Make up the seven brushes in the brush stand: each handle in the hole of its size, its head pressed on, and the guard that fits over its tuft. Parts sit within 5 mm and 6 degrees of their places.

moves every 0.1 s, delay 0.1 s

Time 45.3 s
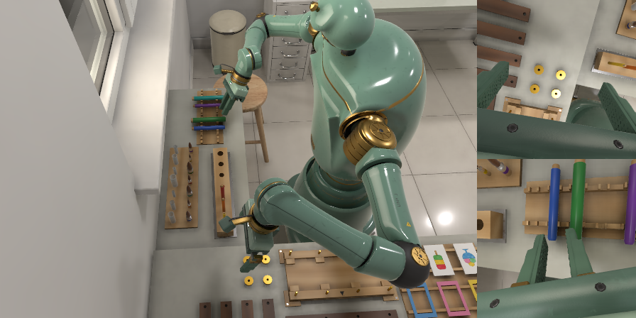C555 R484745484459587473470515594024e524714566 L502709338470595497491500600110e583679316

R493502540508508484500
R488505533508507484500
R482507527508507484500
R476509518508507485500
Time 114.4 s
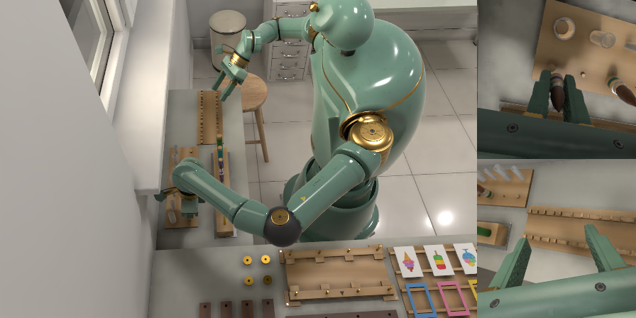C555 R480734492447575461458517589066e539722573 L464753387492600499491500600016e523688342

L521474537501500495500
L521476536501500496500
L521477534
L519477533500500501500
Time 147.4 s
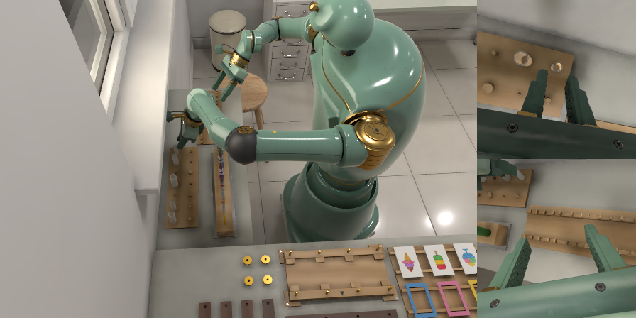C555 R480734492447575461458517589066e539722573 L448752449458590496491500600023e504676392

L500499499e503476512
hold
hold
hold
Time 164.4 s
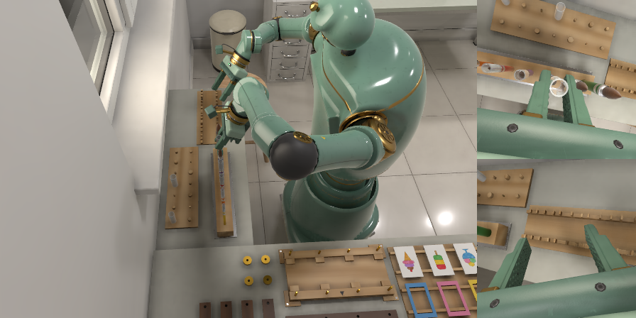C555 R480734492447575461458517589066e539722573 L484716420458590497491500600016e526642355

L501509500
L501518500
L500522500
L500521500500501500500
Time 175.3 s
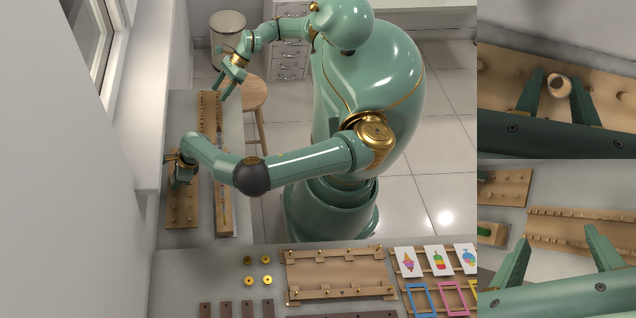C555 R480734492447575461458517589066e539722573 L445762414458591496491500600031e508678367

L501500500500500500469
L501499500
hold
hold
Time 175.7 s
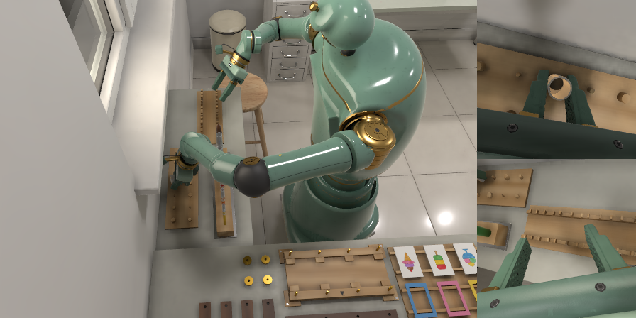C555 R480734492447575461458517589066e539722573 L445762414458591496491500600021e508678367

L500498500
L500490500
L502481501500500501500
L510475506500500503500
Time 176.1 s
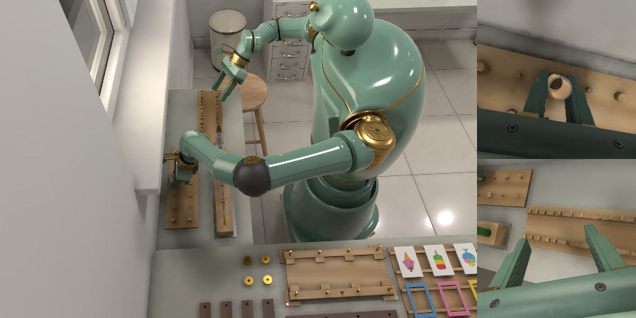C555 R480734492447575461458517589066e539722573 L445758415457590496491500600021e509676366

L517473510500499505500
L520475512500499505500
L519477513500499503500
L516476513500499500500
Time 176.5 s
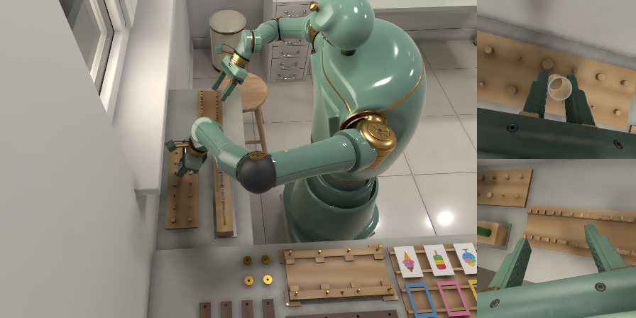C555 R480734492447575461458517589066e539722573 L453747420451587496490499599021e511668364

L513474513500499498500
L511472514500500497500e502480508
L511472514500500497500e503479508
L513473513500500497500
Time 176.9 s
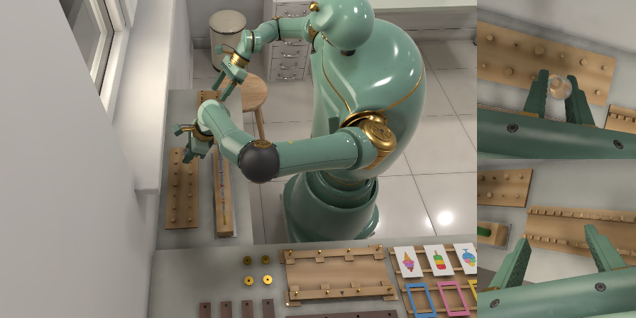C555 R480734492447575461458517589066e539722573 L457737425454589496489499599021e511662366

L516474512500501497500
L519474514
L522473516
L527472517500500499500
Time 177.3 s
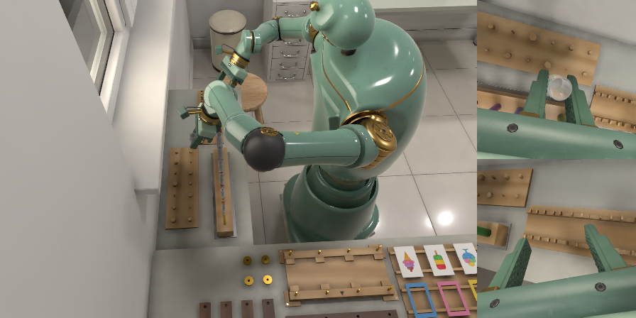C555 R480734492447575461458517589066e539722573 L465726431457590496490499600021e513654368

L529472518
L528476517499501499500
L525482515
L522488514
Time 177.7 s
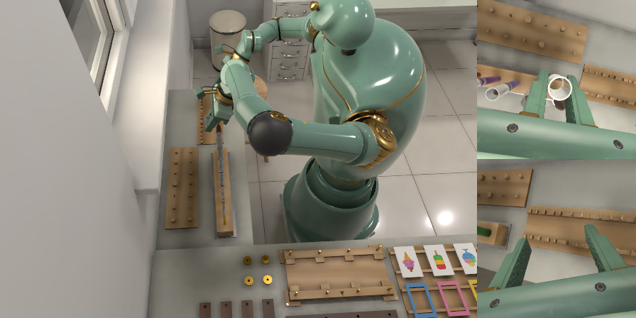C555 R480734492447575461458517589066e539722573 L478714439457590496491500600021e516644373

L518493512501500499500
L511498506
L504499502
hold
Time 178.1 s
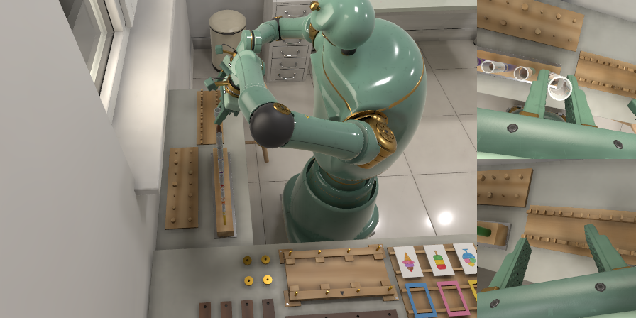C555 R480734492447575461458517589066e539722573 L483712442458591496491500600021e517642375

hold
L499509500
L499519499
L500525499
L501525500e494509506
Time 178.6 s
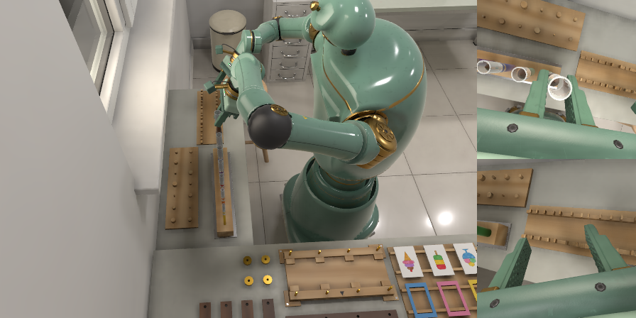C555 R480734492447575461458517589066e539722573 L483716442458591497491500600021e515644375

L501520501e495508504
L500514500
L500508500
hold
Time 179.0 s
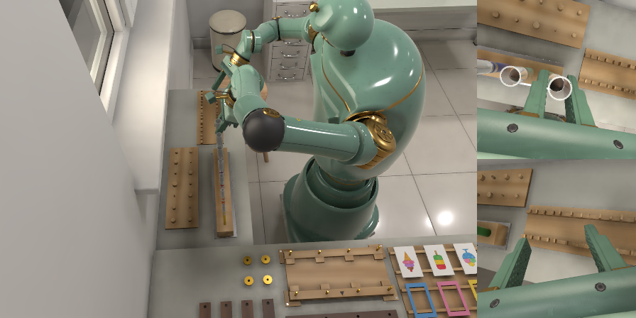C555 R480734492447575461458517589066e539722573 L482726442458591496491500600021e513649377

hold
hold
hold
hold
L501500500500500500515
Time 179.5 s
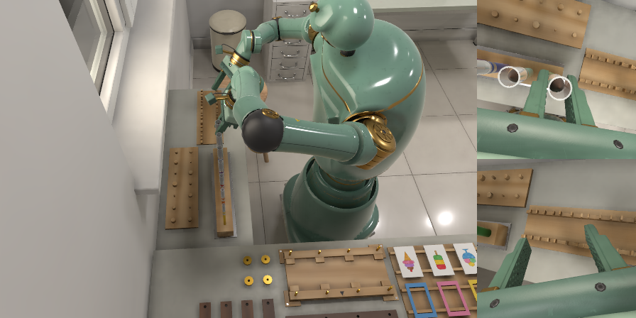C555 R480734492447575461458517589066e539722573 L483726442458591497491500600021e513649377

L500500500500500500510
hold
hold
L501493500
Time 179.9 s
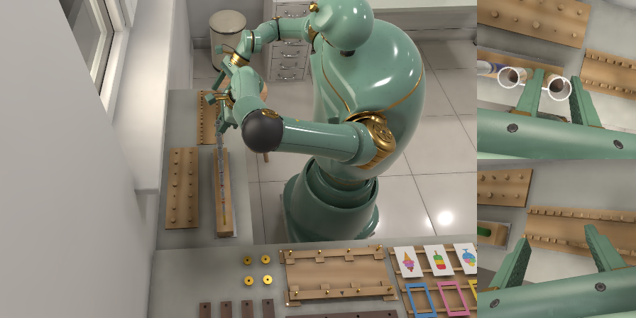C555 R480734492447575461458517589066e539722573 L482726442458591496491500600031e513649377

L501483500
L500471498
L499461495
L498459487500500500540
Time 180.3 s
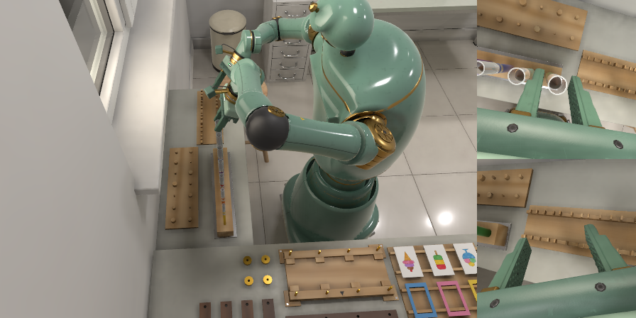C555 R480734492447575461458517589066e539722573 L482717442458591497491500600031e515646376

L497462476500500500540
L496467468500500500540
L497471464499500500540
L497476468
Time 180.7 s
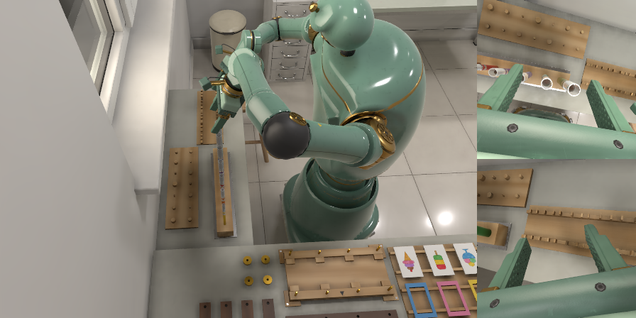C555 R480734492447575461458517589066e539722573 L481701430458591497491499600093e523639365

L497483477
L498490486
L499496494500500500500
hold
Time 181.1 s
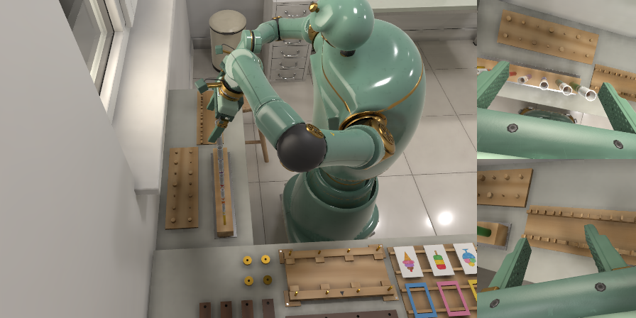C555 R480734492447575461458517589066e539722573 L480695422458591496492500600109e529637357

hold
hold
hold
hold
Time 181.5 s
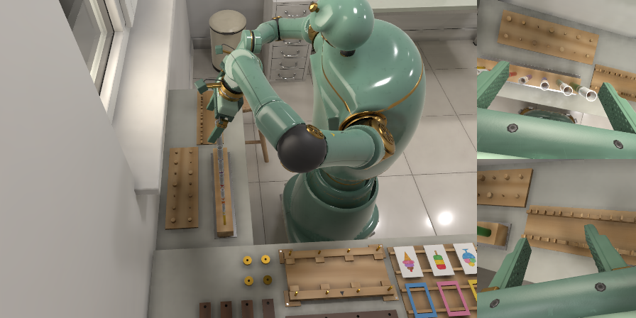C555 R480734492447575461458517589066e539722573 L480695422458591497492500600109e530637356

hold
hold
hold
hold
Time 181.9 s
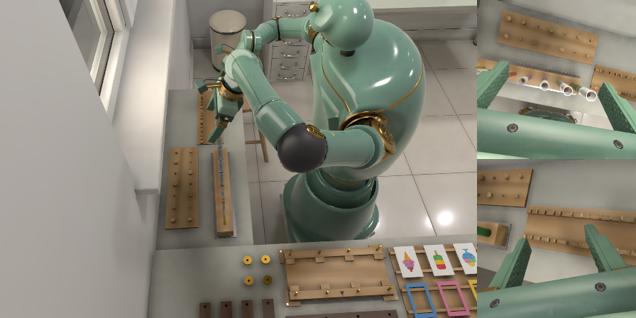C555 R480734492447575461458517589066e539722573 L480695422458591497492500600109e530637356

done
